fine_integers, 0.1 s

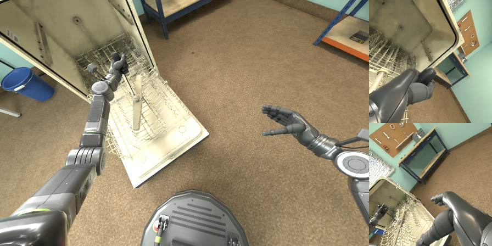R 561 -191 375, 10 97 -24, 98 -14 -15, 96, tips 15 -12 123, 21 106 124, 4 106 125, -13 107 122, -28 104 102. L 815 430 396, 74 -67 -8, -67 -74 0, 0, tips 36 -76 94, 20 -41 68, 5 -38 67, -10 -35 56, -27 -32 57. Camera 327 17 801, 39 17 -91, 18 -98 -11
56106,-19129,37459,-15437,-11838,-10566,9600,1503,-1199,12308,2108,10568,12423,399,10622,12529,-1251,10673,12161,-2812,10440,10220,81471,43020,39641,18720,-7176,17318,0,3642,-7562,9415,2037,-4099,6804,533,-3832,6690,-1006,-3549,5612,-2687,-3164,5706

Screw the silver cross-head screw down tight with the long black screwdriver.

56126,-19109,37464,-15442,-11832,-10564,9600,1493,-1193,12310,2112,10562,12425,393,10616,12531,-1256,10666,12164,-2815,10434,10224,79584,40856,38904,16644,-9171,15590,0,3299,-8265,8723,2130,-4126,6123,564,-4111,6303,-756,-4053,5935,-2624,-3096,5724
